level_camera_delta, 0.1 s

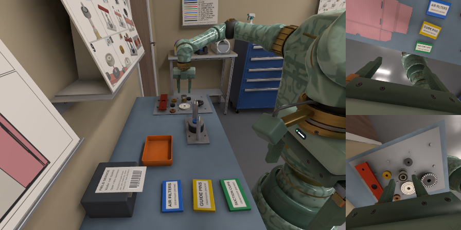R 45 358 823, -1 100 0, 99 1 -11, 45. L 183 246 168, 0 100 0, -1 0 100, 110. Base. Camera 434, -2 53 85, 100 4 0

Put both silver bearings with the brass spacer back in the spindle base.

R500514500500500500500 L500500500 B500500500
